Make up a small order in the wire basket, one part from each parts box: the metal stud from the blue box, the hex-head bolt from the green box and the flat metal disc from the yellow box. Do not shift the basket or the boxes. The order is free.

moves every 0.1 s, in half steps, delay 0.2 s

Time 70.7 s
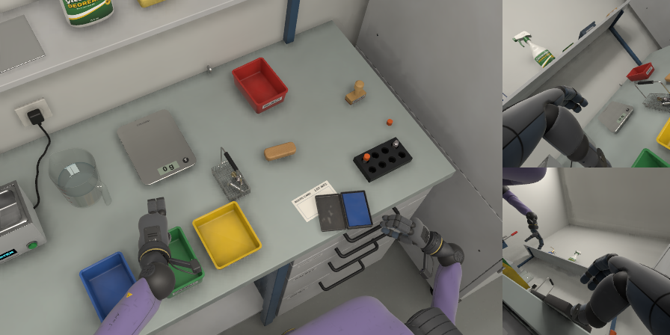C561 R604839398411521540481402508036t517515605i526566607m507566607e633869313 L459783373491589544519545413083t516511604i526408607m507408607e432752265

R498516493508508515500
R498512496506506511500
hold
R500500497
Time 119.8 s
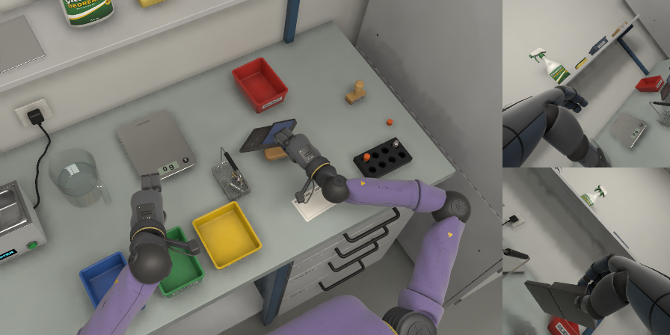C561 R531802441464564568453425546010t517528605i526554606m507554606e633799392 L459752372490589545519546413083t516511604i526408607m507408607e433775288

Re497476495 L503460497e510470506
Re495474493 L501460499e510470504
R501496496e495476493 L499462499e509472505
Re495476493 L499466499e507474504
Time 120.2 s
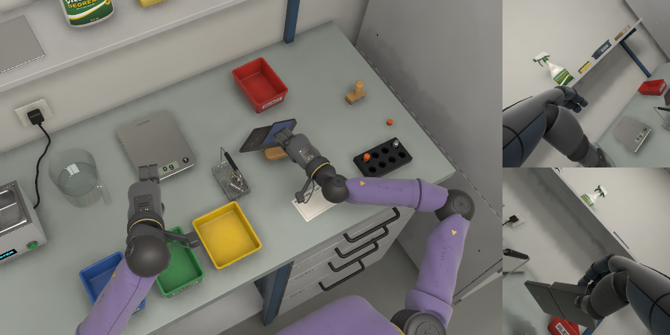C561 R531802441464564568453424546010t517528605i526554606m507554606e634793390 L459744372490589545519546413083t516511604i526408607m507408607e436768289

Re494478495 L501470499e509478505
Re494484498 L501472499e509482508
Re494488498 L500476500499500499500e508486509
L500478497e506490508
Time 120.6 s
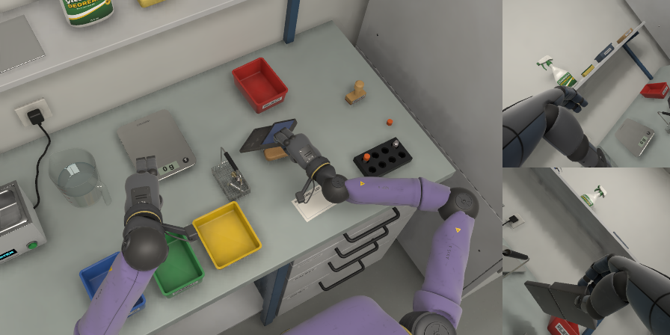C561 R531801441464564568454424546010t517528605i526554606m507554606e633788389 L459737372490589545519546413083t516511604i526408607m507408607e437762289

R501494496 L500482497e506496511
R501496496 L500488500e507502514
L501490499e507502514
L500494497
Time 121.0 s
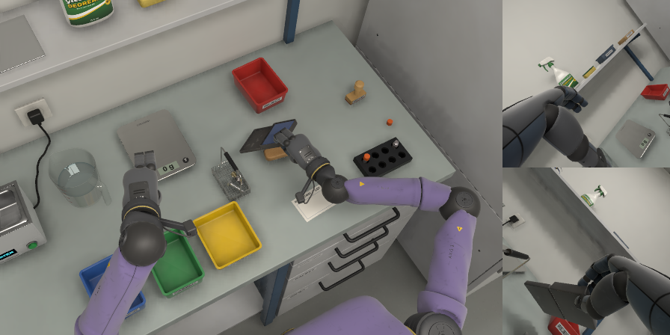C561 R531802441464564568453425546010t517528605i526554606m507554606e633785388 L459733372491589544519545413083t516511604i526408607m507408607e439760291

hold
hold
hold
Re499508501
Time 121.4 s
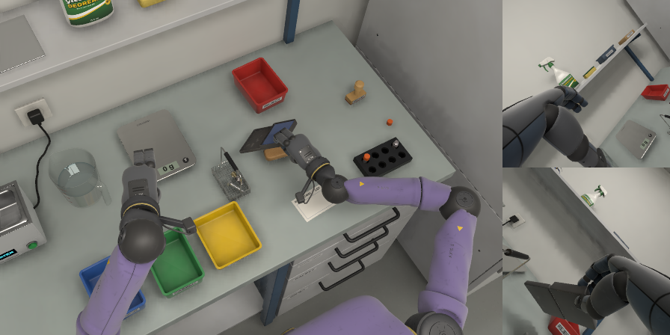C561 R531802441464564568453425546010t517528605i526554606m507554606e633785388 L459732373491589544519545413083t516511604i526408607m507408607e439760292

Rt501524489e500526503
Re496538504
Re500542503
Re495542503
